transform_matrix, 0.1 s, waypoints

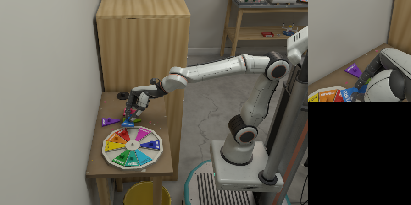R 609 69 79, 43 43 -80, 66 -75 -5, 1, tips 22 50 176, 23 80 178, 10 64 89, -14 61 80, -31 60 72. Camera 457 1069 881, 3 -81 -58, -100 -4 0
matrix: 0.623 0.656 0.425 0.609 0.501 -0.753 0.427 0.069 0.600 -0.053 -0.798 0.079; gripper: 0.001; thumb: 0.022 0.050 0.176; index: 0.023 0.080 0.178; middle: 0.010 0.064 0.089; ring: -0.014 0.061 0.080; little: -0.031 0.060 0.072

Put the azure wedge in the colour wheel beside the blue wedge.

matrix: 0.484 0.820 0.306 0.598 0.625 -0.569 0.534 0.098 0.612 -0.068 -0.788 0.079; gripper: 0.000; thumb: 0.023 0.061 0.173; index: 0.025 0.070 0.174; middle: 0.009 0.064 0.089; ring: -0.015 0.061 0.079; little: -0.030 0.060 0.072
